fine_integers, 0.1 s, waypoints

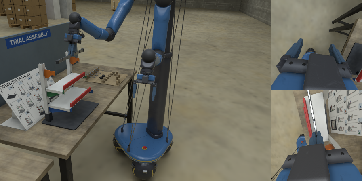R 623 21 1143, 24 24 -94, 69 -72 0, 6. L 378 513 1008, 24 25 -94, 77 -64 3, 94. Base. Camera 963 1387 1537, -47 -77 -42, -86 50 4
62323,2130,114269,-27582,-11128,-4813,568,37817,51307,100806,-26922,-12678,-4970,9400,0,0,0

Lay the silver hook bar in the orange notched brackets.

65392,3664,113330,-27577,-11119,-4884,40,37810,51343,100768,-26924,-12678,-4966,9400,48,-34,6
